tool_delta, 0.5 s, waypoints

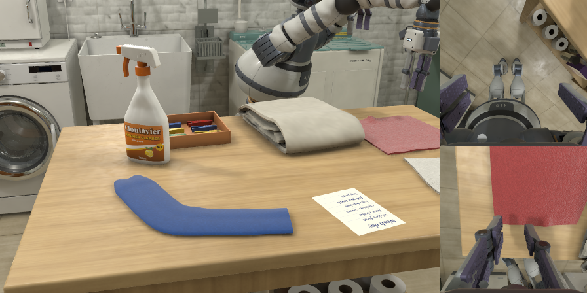R 542 331 1257, -9 100 -2, -94 -10 -32, 32. L 460 234 1566, 0 100 0, -56 0 -83, 120. Camera 1296, 0 39 92, 100 0 0

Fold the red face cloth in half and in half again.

R503472509500500507500 L500500500500500500500
